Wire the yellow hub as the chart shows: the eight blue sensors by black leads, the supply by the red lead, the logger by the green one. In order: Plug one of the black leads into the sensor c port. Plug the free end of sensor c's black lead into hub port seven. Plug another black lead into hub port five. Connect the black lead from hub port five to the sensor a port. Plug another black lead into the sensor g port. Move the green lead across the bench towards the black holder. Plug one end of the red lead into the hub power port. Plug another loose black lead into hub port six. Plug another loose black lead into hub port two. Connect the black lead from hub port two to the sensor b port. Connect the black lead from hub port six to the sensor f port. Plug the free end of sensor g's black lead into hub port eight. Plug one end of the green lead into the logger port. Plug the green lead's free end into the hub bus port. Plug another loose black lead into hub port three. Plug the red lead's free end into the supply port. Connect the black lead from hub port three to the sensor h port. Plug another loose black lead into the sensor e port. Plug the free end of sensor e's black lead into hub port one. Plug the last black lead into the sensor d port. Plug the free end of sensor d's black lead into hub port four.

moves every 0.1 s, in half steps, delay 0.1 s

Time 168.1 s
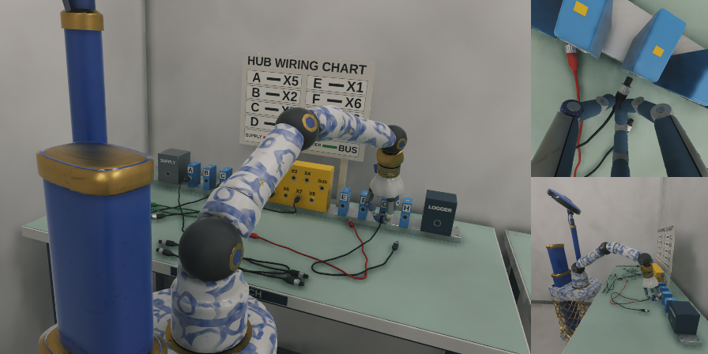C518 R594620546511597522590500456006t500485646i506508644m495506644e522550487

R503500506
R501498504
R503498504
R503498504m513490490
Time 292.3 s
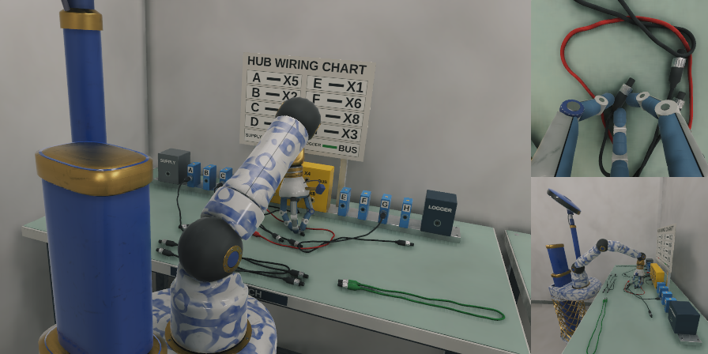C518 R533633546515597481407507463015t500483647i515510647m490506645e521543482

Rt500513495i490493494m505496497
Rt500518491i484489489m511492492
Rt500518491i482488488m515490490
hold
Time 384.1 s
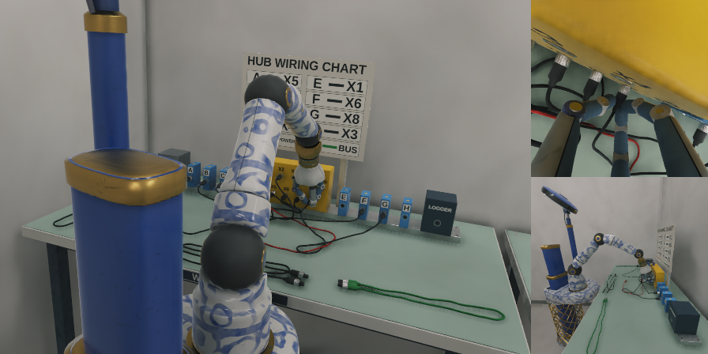C518 R544620569515592535592500461006t500486647i504509644m494507643e505532478

R499498496
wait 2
Rt500524486i480484482m518486485
R502498500t500512492i492491492m507493494
Rt500498498i507500500m492501502
R500496498t500493500i513504502m487504504
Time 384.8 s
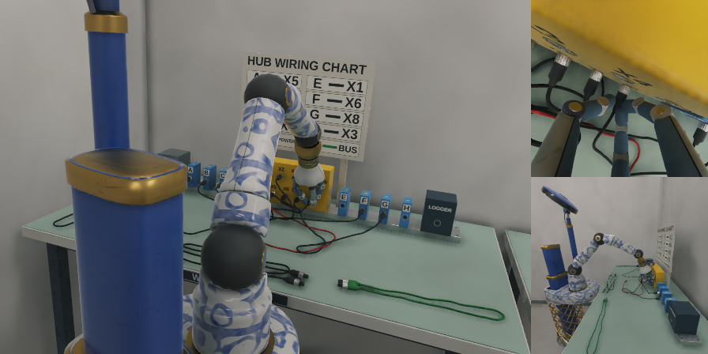C518 R544620569515592536592500460007t500485647i505509644m494507642e505532478

R497490494t500493500i512503503m487505504
R496486491t500494501i509502503m488504504
R498470486t500498500i505500501m495502501
R498452478498498500500m499500500
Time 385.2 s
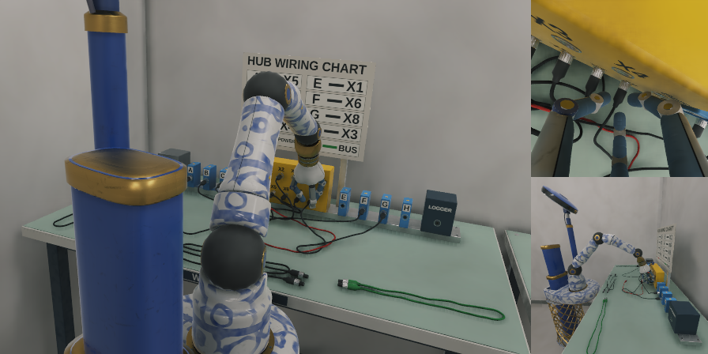C518 R544617567515592536592500460029t500477647i518511647m480511647e504529475

R502432455496488499500
R508420431493476497500
R518424409489462498500
R526440396485450497500
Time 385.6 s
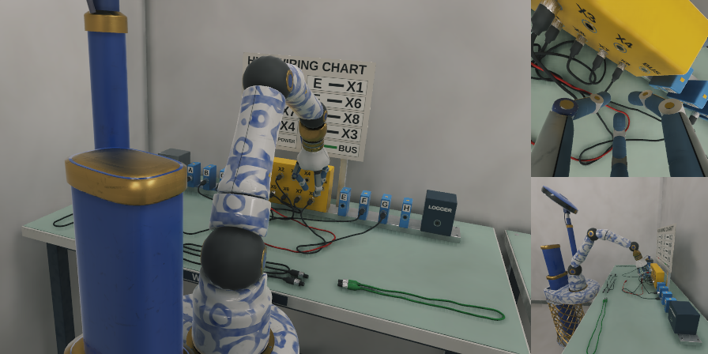C518 R545602554511593535597497475029t500478646i519511647m480511646e505520463

R531458389483444497500
R532470384485444497500
R536480382487444498500
R537488381488442500500
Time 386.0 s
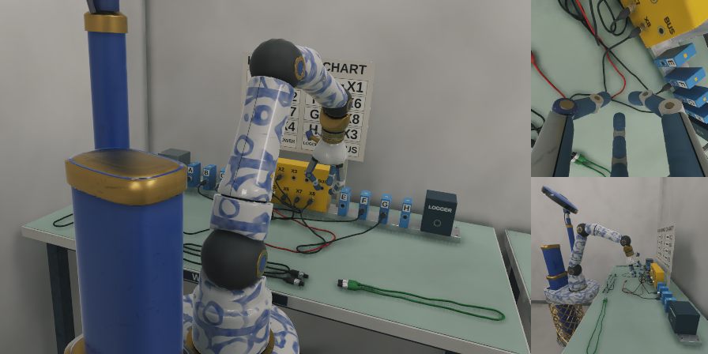C518 R550596533503596529599494511029t500478646i519511647m481511646e507514451

R540496383488442500500
R540502383490442502500
R539508381492442503500
R540516383494442503500
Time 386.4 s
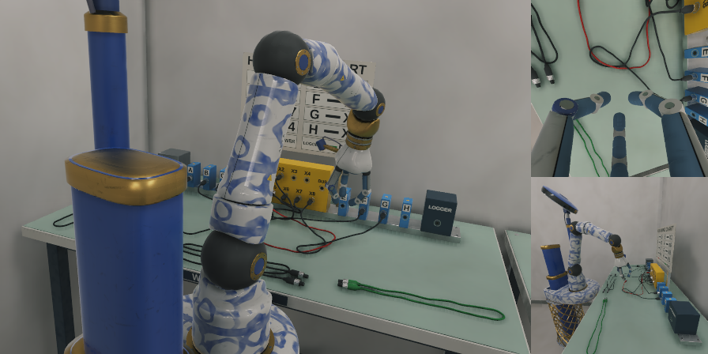C518 R559595505491597522584496555029t500478646i519511647m480511646e509511438

R538526385494442503500
R537538390497442505500
R534558398499442506500
R529574411499446506500
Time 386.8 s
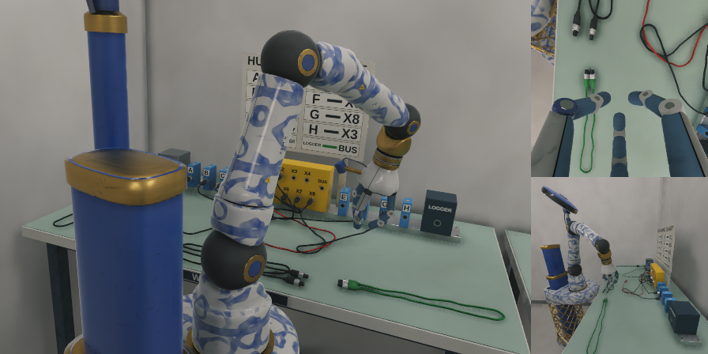C518 R566603482481597515554498584029t500478646i519511647m481511646e514511435

R520578440499464504500
R510572466498482502500
R505556485
R501536494
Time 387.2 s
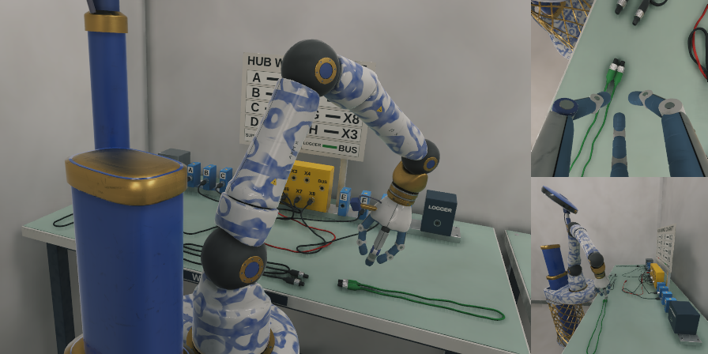C518 R569618473476597511539500592029t500478646i519511647m481511646e522514438

R500518498
hold
hold
R500500500
R498500500500498500500
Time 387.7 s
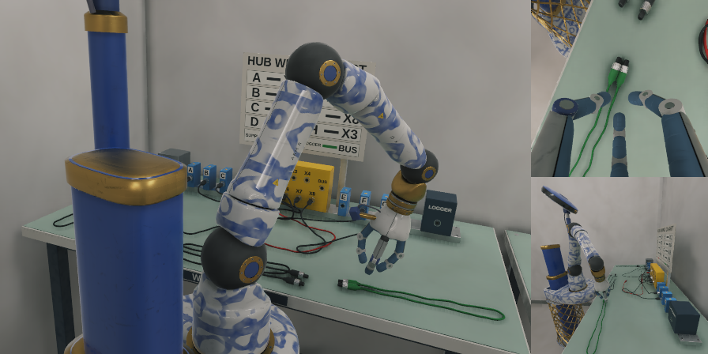C518 R569620473476597510539500592029t500478646i519511647m481511646e523515439

R493504507500492500500
R484510515500486500500
R475522521500476500500
R470532524500470500500
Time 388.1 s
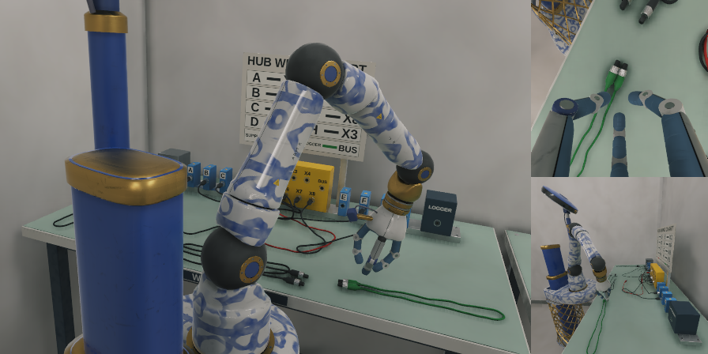C518 R566623475476597508529500596029t500478646i519511647m481511646e523515440

R477534518500480500500
R488530510
R494524503
R498518498
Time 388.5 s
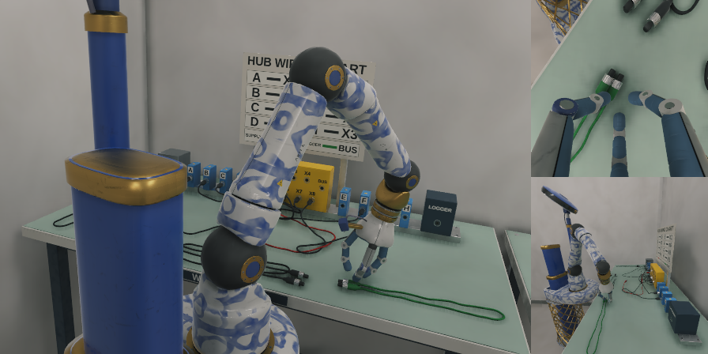C518 R563629478475597505520500598029t500478646i519511647m481511646e524517443

R499512494
R499510492
R498510490
R498510490t500499501
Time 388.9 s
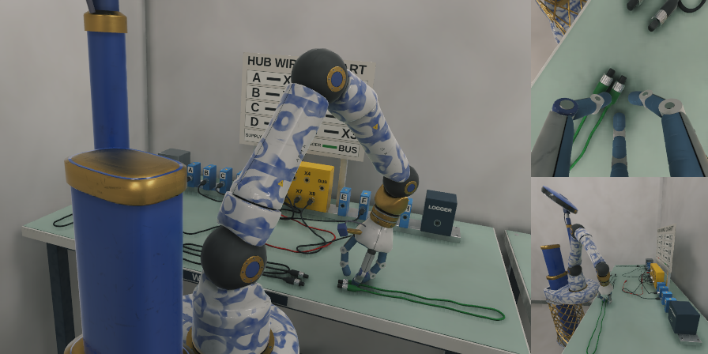C518 R562631477475597505521500598028t500479646i519511647m481511646e525517443

R499508494
hold
hold
Rm498500502
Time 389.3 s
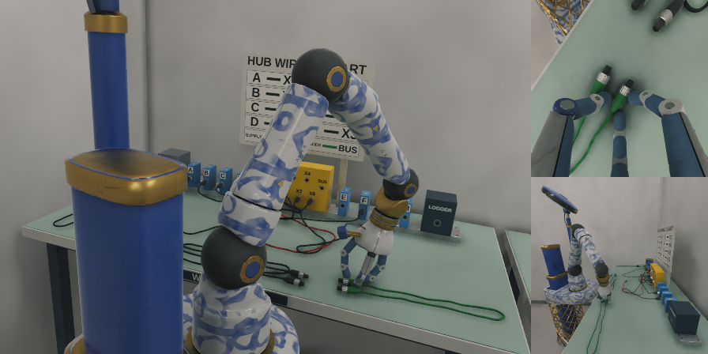C518 R562632476475597506521500598027t500478647i519511647m483511645e525517443

Rm497500502
hold
Rm496501502
hold
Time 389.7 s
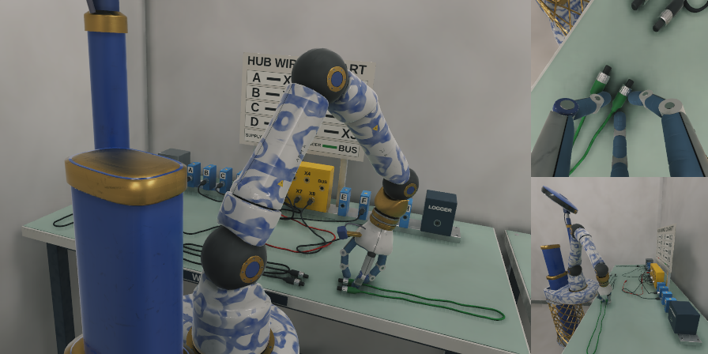C518 R562632476475597506521500598027t500478647i519511647m483511646e525517443

R498504500498500502500t500503500i498499500m499499502
R498504500494500501500t500505500i496497500m502498501
R498508500490500502500t500505500
R498508500490500500500t500505500i496497500m502498501
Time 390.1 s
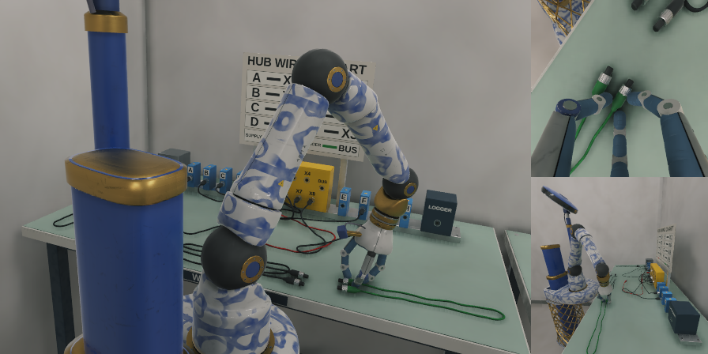C518 R562632476475597503520502598021t500481647i517510647m485509646e525517444

R498508500490500500500t500505500i499500500m502499501
R498508498490500500500t500500499m501499502
R498508500492500501500t500503498i496497498m499499500
R498508500t500510495i488492494m505495497
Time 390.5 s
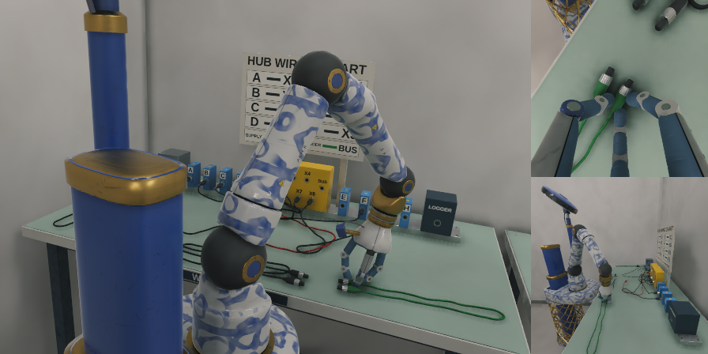C518 R562633476476597497520509598016t500483647i516510647m490507645e526518446

Rt500516492i482488489m511492492
Rt500518491i481488488m514491491
Rt500517492m514491491
Ri487489491
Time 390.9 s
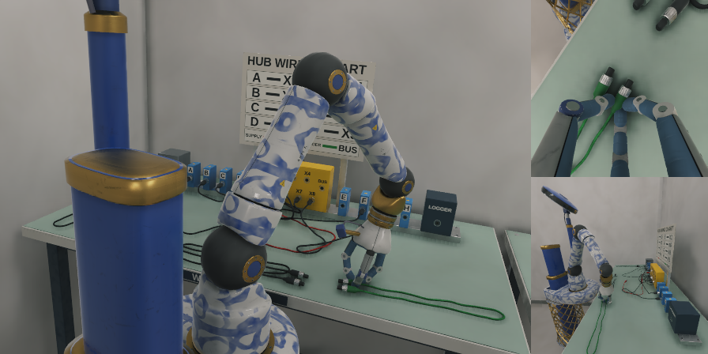C518 R562633476475597496520510597008t500484646i507508643m492506643e526519447

hold
R498498500
R500492500
R500478500t500514493i492490494m509492494
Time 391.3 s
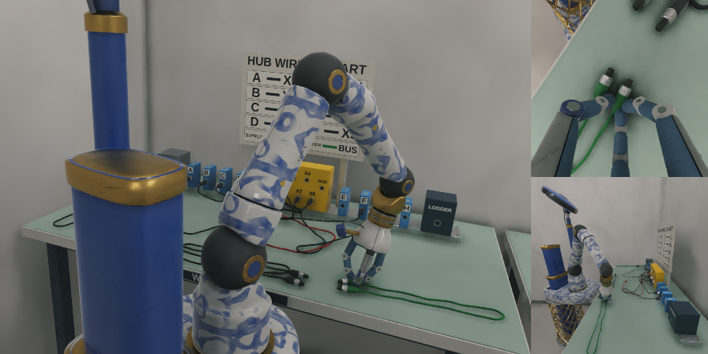C518 R562633476475597495520510597008t500485646i506509643m493507643e526519447

R500464500t500512495i495492496m507494496
R500454500
R500450500
R502454500i494491495m508493495
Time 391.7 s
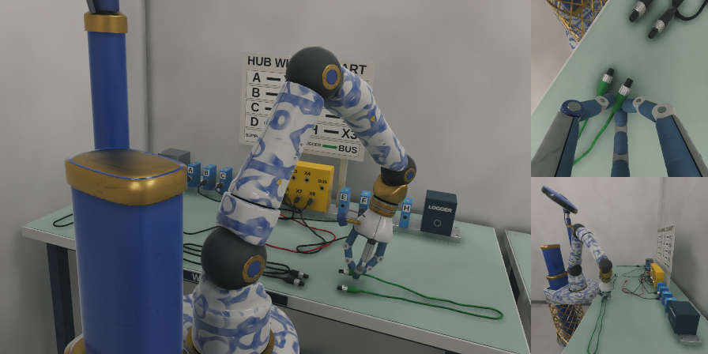C518 R562625476475597496520509597009t500485647i506509643m493507644e523517444

R500462500
R500480500t500513494
R500492500
hold
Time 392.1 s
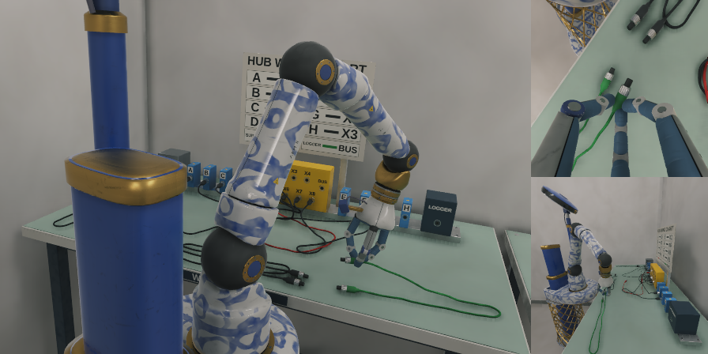C518 R562619476475597496520509597008t500485647i506509643m493507644e520515442

hold
R505488503500508498500
R512472508499516496500
R521454516499526494500
R531444523501536492500
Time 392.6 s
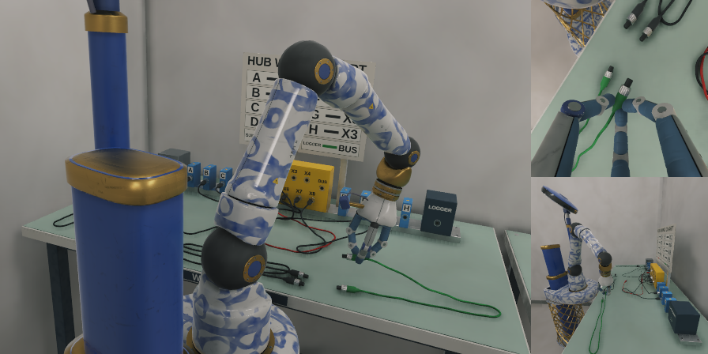C518 R563616476476597497526509596008t500485647i506509643m493507644e519514441

R549436536502548489500
R565432545502554489500t500514493i492490494m510492494
R577442557504558489500t500516492i490489493m511491493
R584456562506562491500t500518491i488488491m513490491
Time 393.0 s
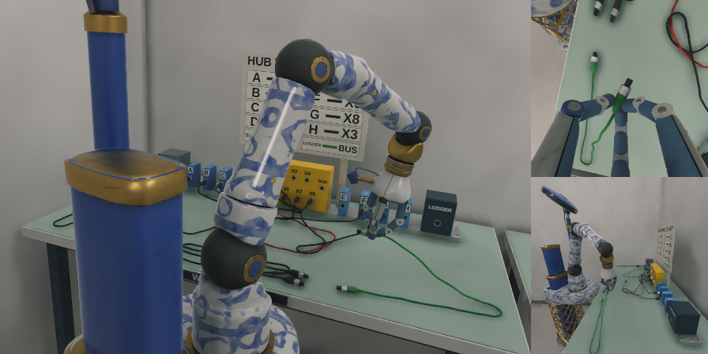C518 R575601485484599505560505580008t500485647i506509643m493507644e520515443

R589470563507562493500
R593480566509562494500e543538549
R594494568511560494500m513489491
R593502566513560494500
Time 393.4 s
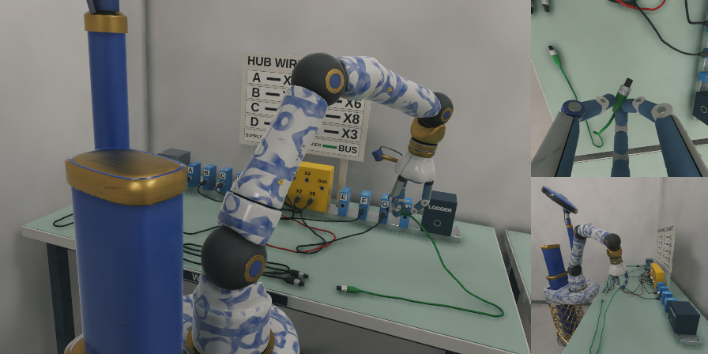C518 R591595497492599514586500551008t500485647i506509644m493507644e527520450

R595512566515560495500
R593522566516560499500
R587538566518560501500
R580554563518560501500
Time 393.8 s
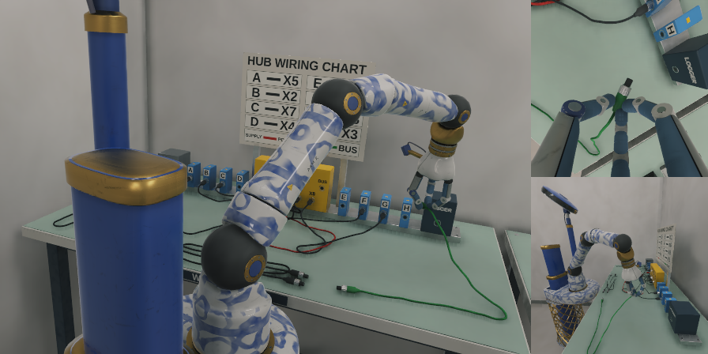C518 R611596512502597524599496510008t500485647i506509644m493507644e538532459

R569570557520560500500
R556584551521556502500
R537582538516540501500
R523572526510522500500
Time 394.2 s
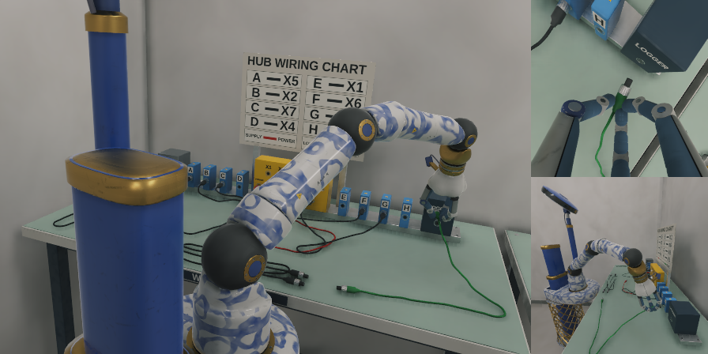C518 R627612525512593534594500465008t500485647i506509644m493507644e548548467

R513554516
R508536509
R503518504t500515492i490489493m510491493
Rt500513494i493491495m507493495
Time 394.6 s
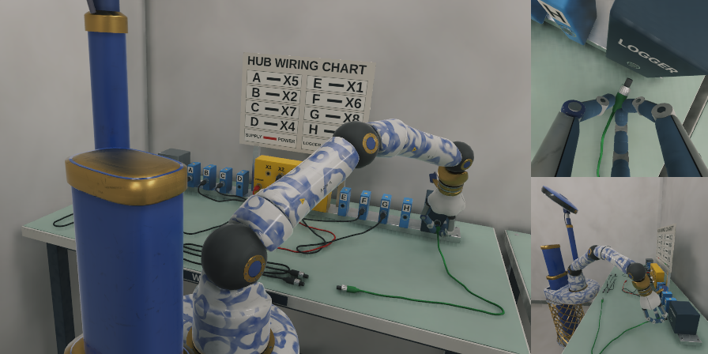C518 R629621529514592535591501459008t500485647i506509644m493507644e550552468

hold
R500500500
R500500502m508492495
R502500510500502500500
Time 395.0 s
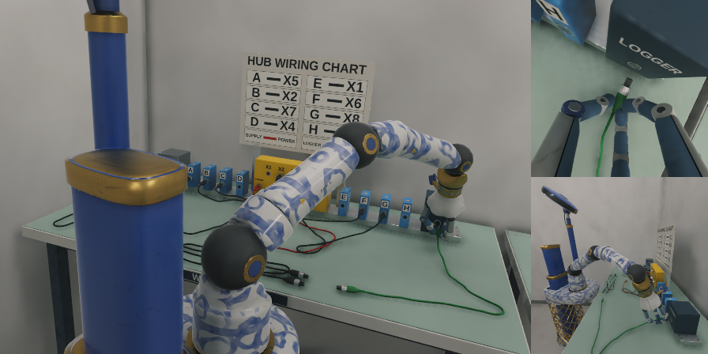C518 R629622529515592536591501459008t500485647i506509644m493507644e550552468

R501500516502502498500
R501500518502502498500
R502498514
R504500509
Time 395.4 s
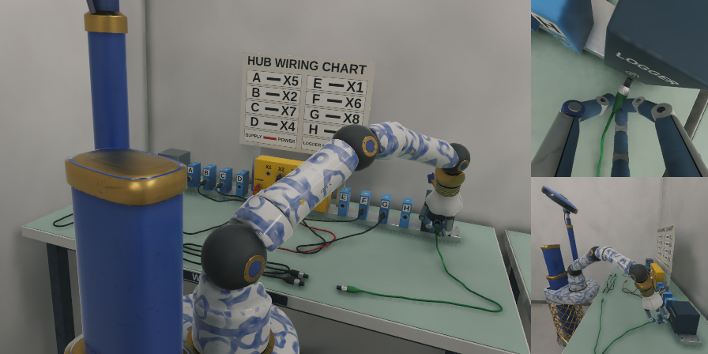C518 R629622532516592536591500458008t500485647i506509644m493507644e550553469

R503500508
R503500506
R503500504
R501498504
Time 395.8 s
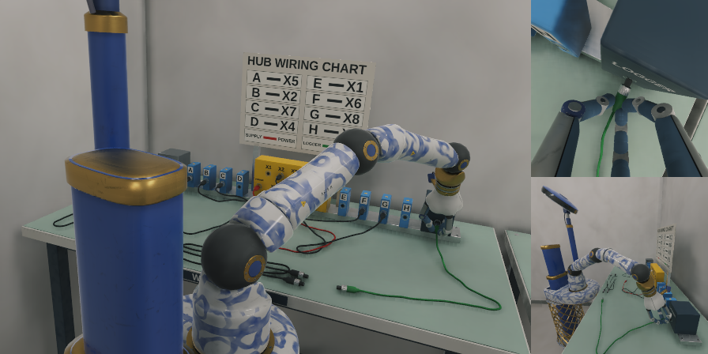C518 R630622533516592536591500458008t500485647i506509644m493507644e551556470

R501496504
R501498504
Rt500516492i491490493m510491492
Rt500517491i489489491m512490491
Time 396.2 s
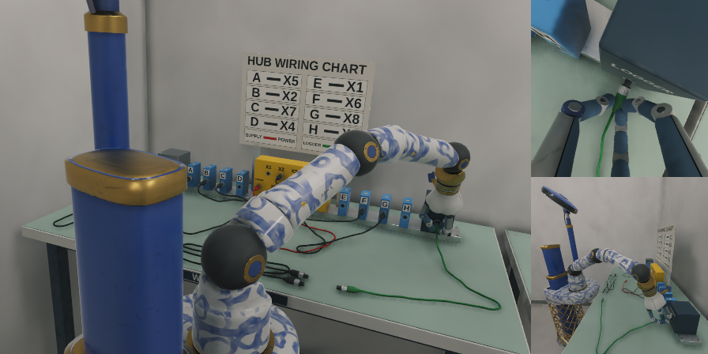C518 R630622534516592536591500458008t500485647i506509644m493507644e551556470

Rt500519490i487488490m514489489
R500498502t500521488i484486487m517487487
R503494504t500526484i479483481m522484481
R503490508t500527484i478482481m523484481
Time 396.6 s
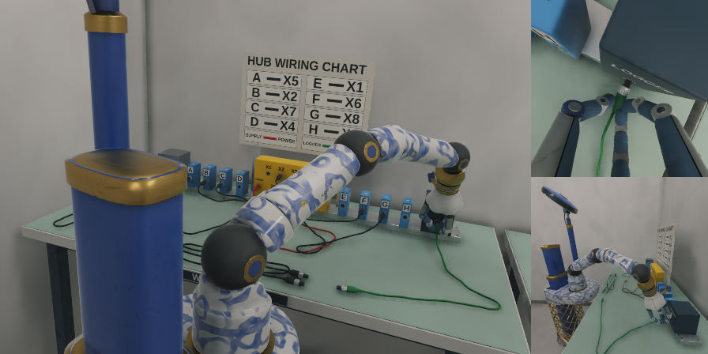C518 R630622534516592536591500458007t500485647i505509644m494507644e551557470

R503492508
R502492510i479482481m523484481
R504496511
R505496515
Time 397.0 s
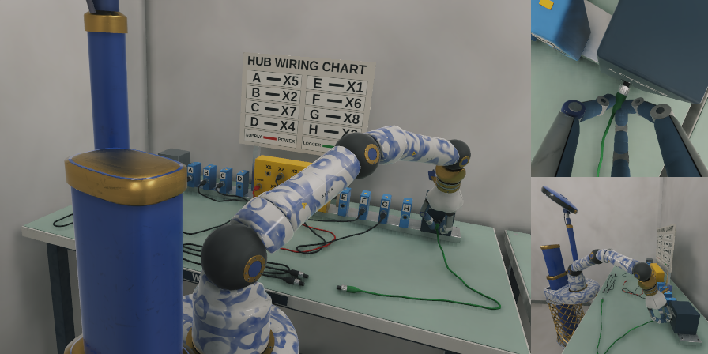C518 R631621535516592535591500458007t500485647i504509644m494507643e552558470

R505496517
R507496517
R507498515
R506498513
